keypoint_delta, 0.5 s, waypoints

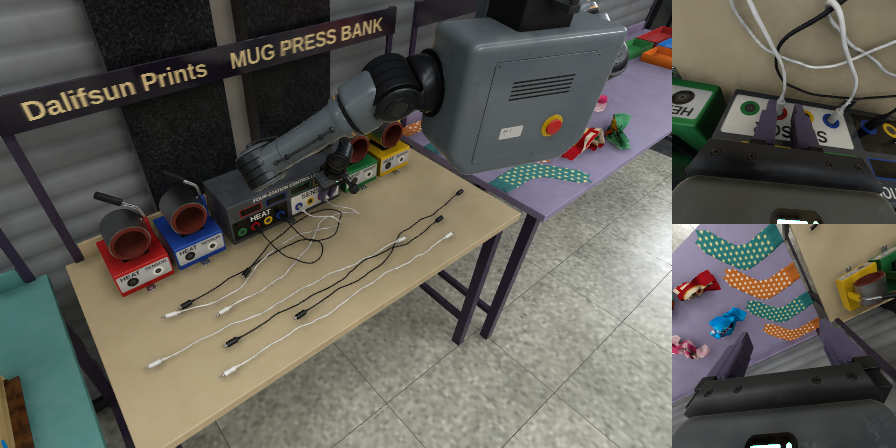R 552 387 1464, 0 100 0, -95 0 -30, 94. L -33 862 1123, -22 93 28, -79 0 -61, 23. Base. Camera 1730, 0 66 75, 100 0 0

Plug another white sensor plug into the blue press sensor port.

R500500500 L471471453503501497503501497 B500500500
